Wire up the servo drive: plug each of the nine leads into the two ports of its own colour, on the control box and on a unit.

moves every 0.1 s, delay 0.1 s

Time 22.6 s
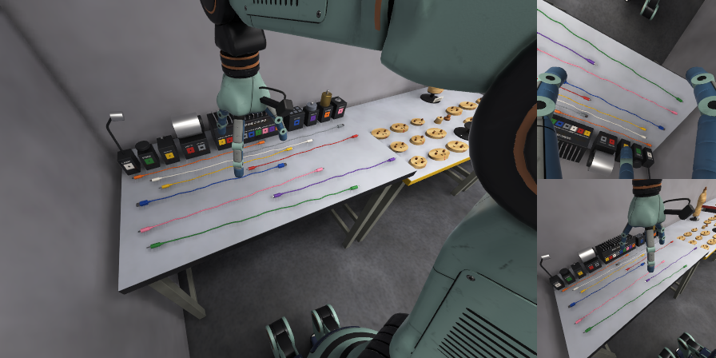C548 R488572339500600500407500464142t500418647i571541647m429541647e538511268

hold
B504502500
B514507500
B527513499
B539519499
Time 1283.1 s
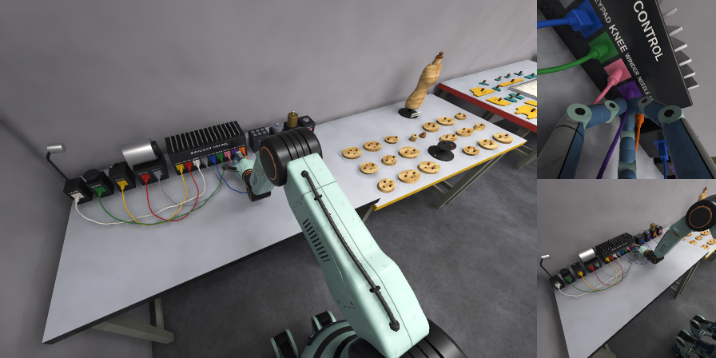C548 R466656427459519589574450544002t500492645i507505647m492506646e511569332

R498501503i498500499m503495500
R498501503t500501504i496502499m505493500
R498501504i495503498m507492497
R498500504t500505499i494504499m509492496
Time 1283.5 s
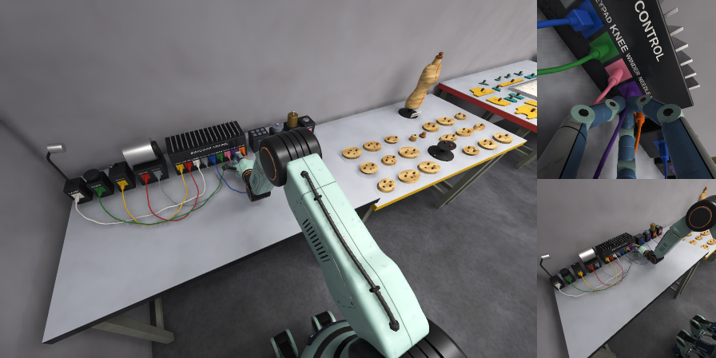C548 R466656427459519589574450544003t500490649i508503647m491505648e511569332

Rt500507495i493505499m510493493
R498499505
Rt500502497i500498500m502500498
R499500505t500503495i502496500m503501496
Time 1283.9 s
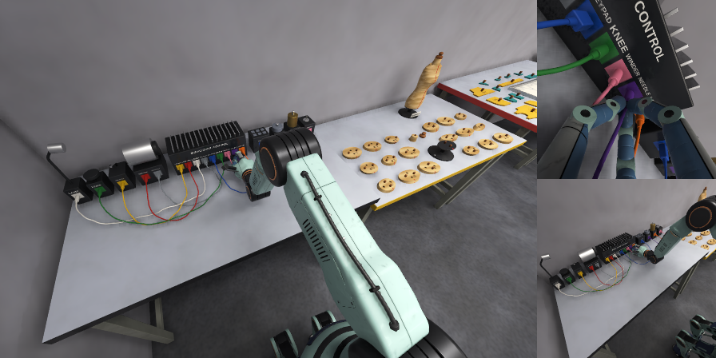C548 R466656427459519589574450544003t500490649i506506646m491504648e511569332

Rt500505493i503494500m504502496
R499501504t500507492i505494501m507502495
R499502504t500510493i506493502m509501496
Rt500513495i507493503m509498497
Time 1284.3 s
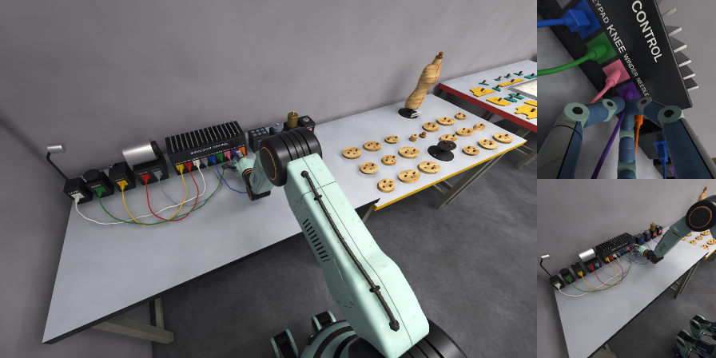C548 R466655428459519589574450544003t500489645i506504645m492506646e511569332

R498502504t500515497i508494503m507494499
Rt500501502i498503500m497495502
R498499505t500500503i493506498m494489503
R497499506t500499503i494505498m493485502
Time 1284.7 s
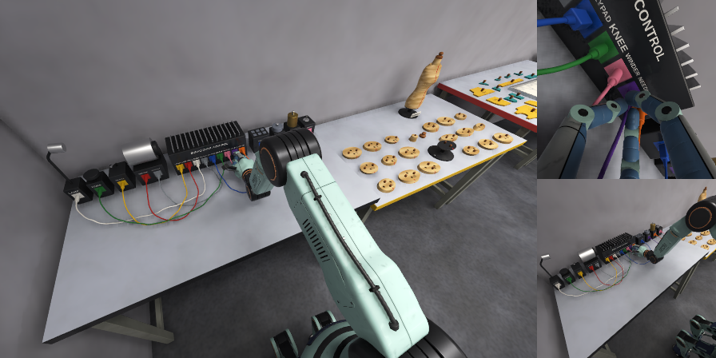C548 R466656428460519590574450544005t500493646i513500649m496510646e511570332

Rt500501501i496503498m495484499
Rt500504498i497501498m497483496
R499501505t500507495i499500500m502485494
Rt500507493i501498501m507498495
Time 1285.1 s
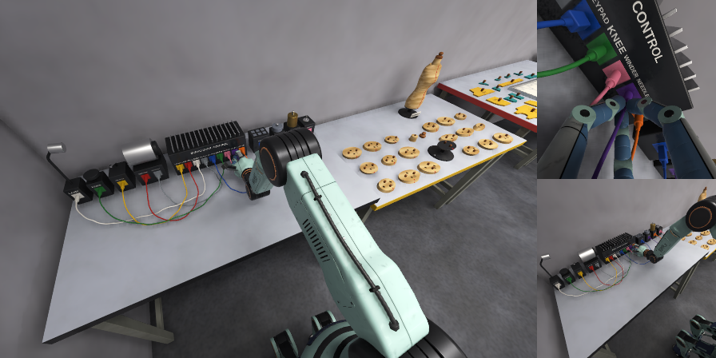C548 R465656428459519589574450544005t500491649i506506646m486496648e511569332

Rt500501498i502496501m506512500
Ri504494501
Ri506492502m505515502
Rt500492500i512502501m494511501
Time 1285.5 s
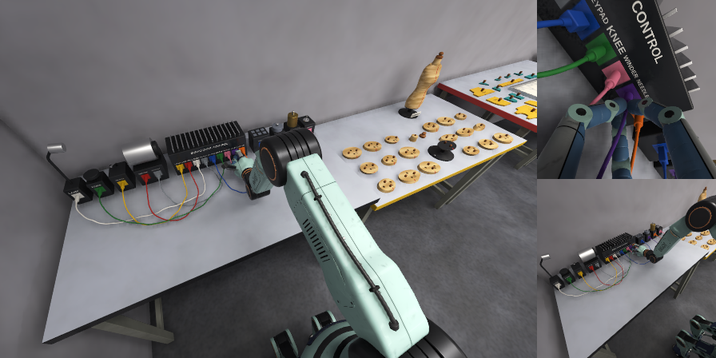C548 R465655428459519589574450544004t500491646i506506646m489495645e511570332

Rt500487499i510503500m493509500
Rt500489497i507508499m490504499
Rt500493499i507509498
Rt500500501i503504499m499502500
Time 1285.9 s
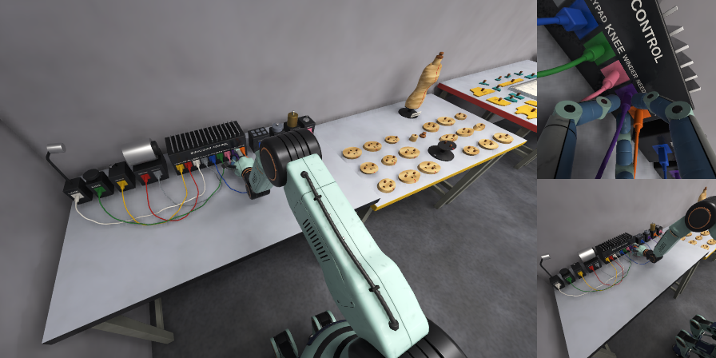C548 R470659428460519590575450544020t500482645i516508647m483504646e515573330

Rt500502503i502501501m503503501
Ri500498501m504503501
Rm503502501
hold
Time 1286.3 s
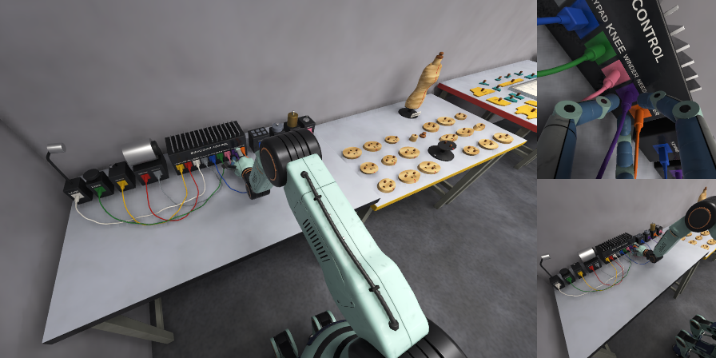C548 R466656429459519589574450544024t500482646i519512647m483507647e512570332

Rm501501500
Rm501501500
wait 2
R500500500
R501500499
R501500497
R501500497
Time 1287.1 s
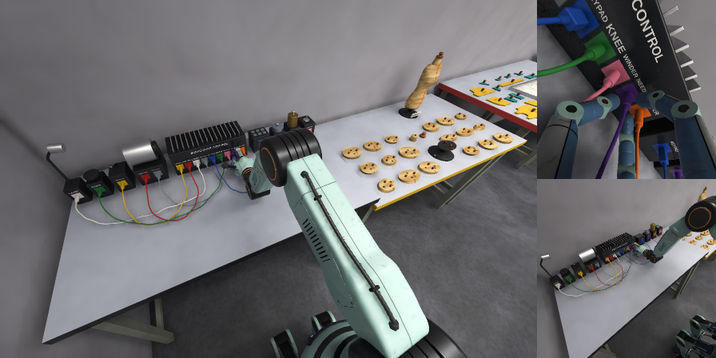C548 R466656428459519589574450544022t500482647i519511646m485508647e512570332

R501500498
hold
hold
hold
R501501499
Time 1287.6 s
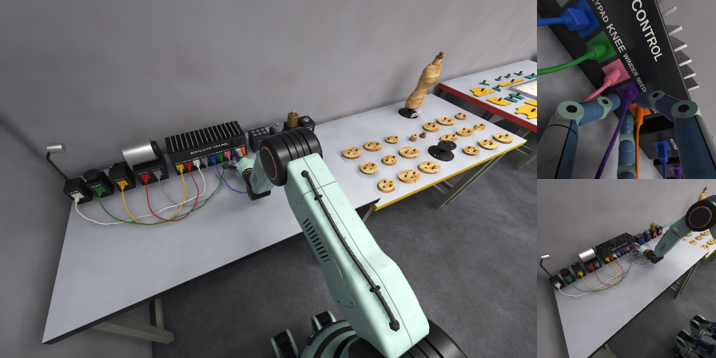C548 R466656428459519589574450544022t500483647i519511646m485508647e512569332

R501502499501500500500
R502502499
R501502499501500500500
hold
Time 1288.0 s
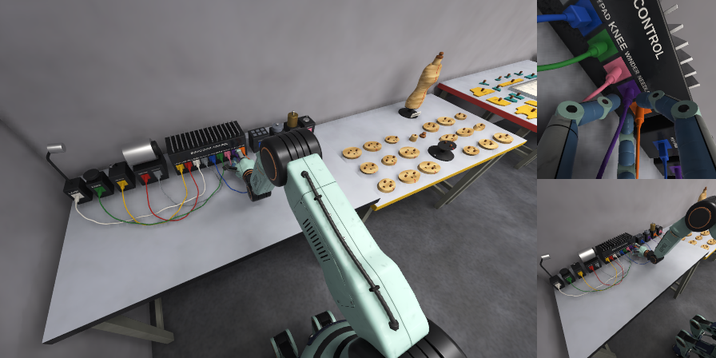C548 R467656427460518590574449544022t500483647i519511646m485508647e512570332

R500501500
hold
hold
Rt500509500i492495500m508496500
Ri491495501
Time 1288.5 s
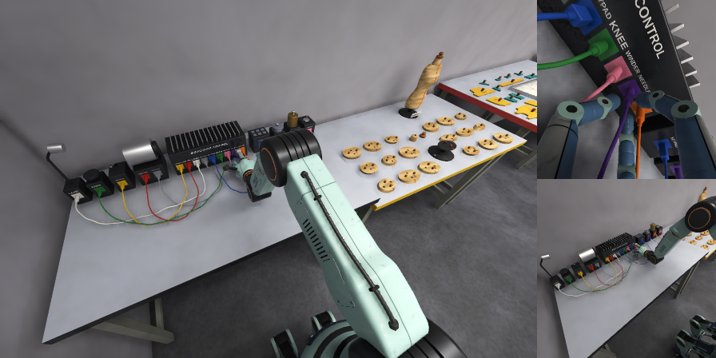C548 R467656427459518590574449544021t500483647i518511646m485508647e512570332

Ri491495501
Ri493496499
Rt500503500
Rt500505499i493496497
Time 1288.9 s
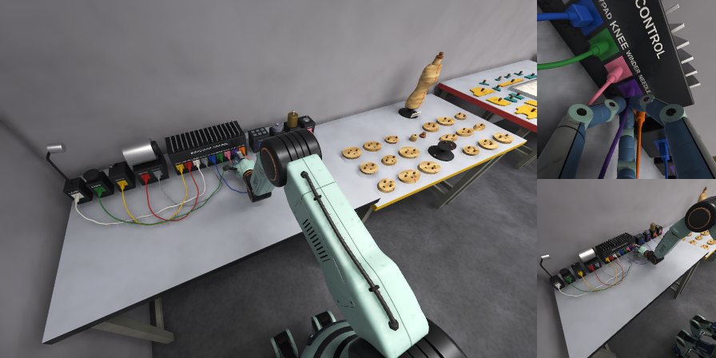C548 R467657427459518590574449544004t500490647i510506648m492504647e512570332

Rt500506498i490494496
Rt500506497i488492494
Rt500506496i486490492m501499499
Rt500507495i485489490
Ri484488489m502498499
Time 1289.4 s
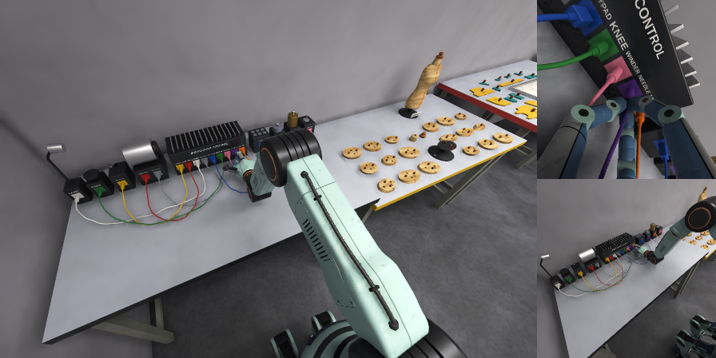C548 R467656427459518590574449544003t500491647i508506648m492504647e512570332

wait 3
R499500501
R498500502
hold
R498500502
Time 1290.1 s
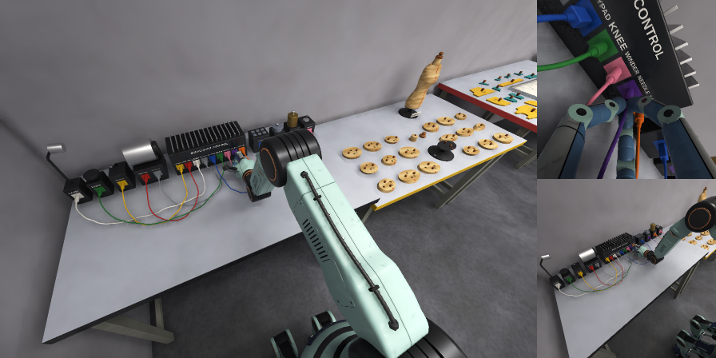C548 R466656427460517590574449543002t500491647i508505648m492503647e511570332

R498499503
hold
hold
Rt500502500i499498498m502501499
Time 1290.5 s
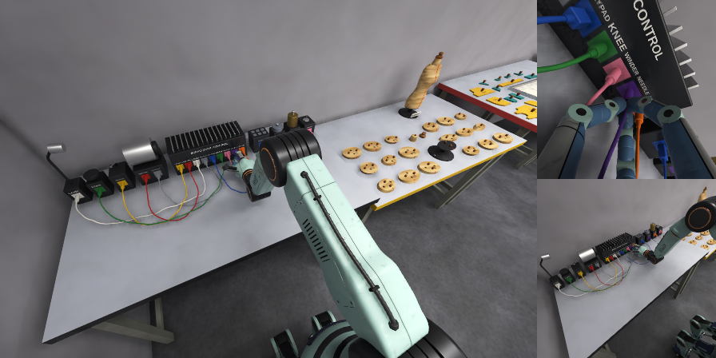C548 R466656428460518590574449543002t500491647i508505647m492503647e511570332

R498501504t500503500i498497498m503502499
Rt500505500i498496497m504502499
R498500503t500507499i496495497m505501499
R497500503t500508497i495494497m505500498
Rt500507496i493492497m505498498
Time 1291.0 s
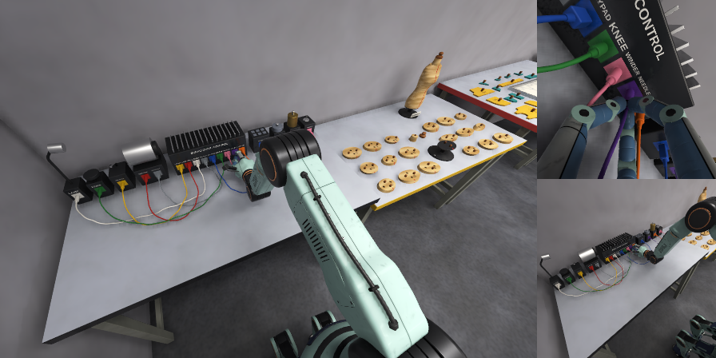C548 R466656428460518590574449544003t500491648i508506647m493506647e511570332

R498499504
hold
R498500505t500500498i498497499m501497499
Rt500501497i497496498m501496498
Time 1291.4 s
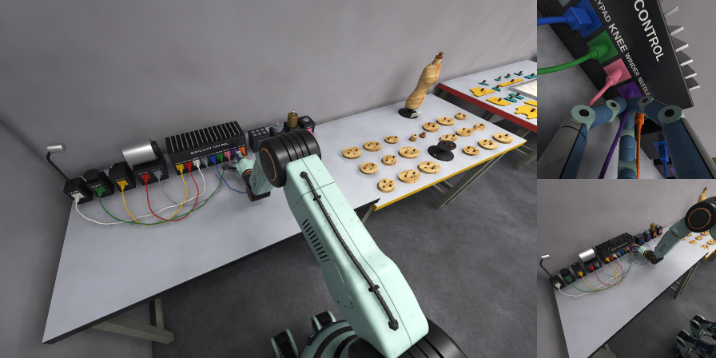C548 R466656428460518590574449544003t500491648i508505647m493505647e511570332

Rt500502496i497495498m502495498
Rt500506496i496495498m503497498
Rt500509496m505498498
Rt500512497i495496499m506499498
hold
